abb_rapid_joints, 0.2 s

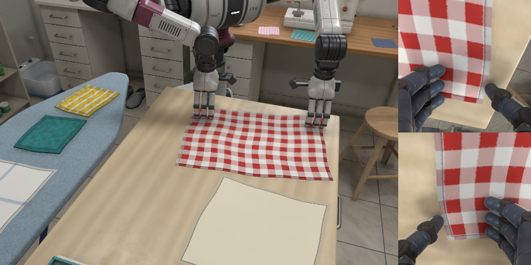R joints 141 50 43 124 101 65 -84, 474 -255 18, 1 -1 -100, 83 -56 1, 55, tips 0 -37 145, 23 35 147, 0 35 147, -23 36 146. L joints 132 -11 22 62 -16 -58 -5, 670 31 18, 2 -1 -100, -83 56 -2, 54, tips 0 37 145, 23 -34 146, 0 -35 147, -23 -35 147. Torso joints 150. Camera 1321 -705 660, -71 35 -61, 45 89 0
T_ROB_R: MoveAbsJ [141.1,50.5,43.3,123.9,101.5,65.1,-84.4], vmax, fine, tool0;
T_ROB_R: g_MoveTo 54.5;
T_ROB_R: Set_thumb [0.0,-37.4,145.0];
T_ROB_R: Set_index [23.0,34.6,146.6];
T_ROB_R: Set_middle [0.0,34.8,146.6];
T_ROB_R: Set_ring [-23.0,35.5,146.4];
T_ROB_L: MoveAbsJ [131.9,-10.8,22.3,61.7,-16.3,-57.9,-5.5], vmax, fine, tool0;
T_ROB_L: g_MoveTo 53.9;
T_ROB_L: Set_thumb [0.0,36.6,144.9];
T_ROB_L: Set_index [23.0,-34.4,146.3];
T_ROB_L: Set_middle [0.0,-35.0,146.9];
T_ROB_L: Set_ring [-23.0,-34.8,146.8];
Set_torso [149.7];

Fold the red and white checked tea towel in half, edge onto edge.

T_ROB_R: MoveAbsJ [140.9,50.7,43.3,123.8,101.5,64.8,-85.1], vmax, fine, tool0;
T_ROB_R: g_MoveTo 45.5;
T_ROB_R: Set_thumb [0.0,-32.4,145.0];
T_ROB_R: Set_index [23.0,29.7,146.5];
T_ROB_R: Set_middle [0.0,29.8,146.5];
T_ROB_R: Set_ring [-23.0,31.4,146.6];
T_ROB_L: MoveAbsJ [131.5,-11.4,21.9,60.6,-16.3,-59.2,-5.0], vmax, fine, tool0;
T_ROB_L: g_MoveTo 44.9;
T_ROB_L: Set_thumb [0.0,31.7,144.9];
T_ROB_L: Set_index [23.0,-29.9,146.2];
T_ROB_L: Set_middle [0.0,-30.0,146.9];
T_ROB_L: Set_ring [-23.0,-29.8,146.8];
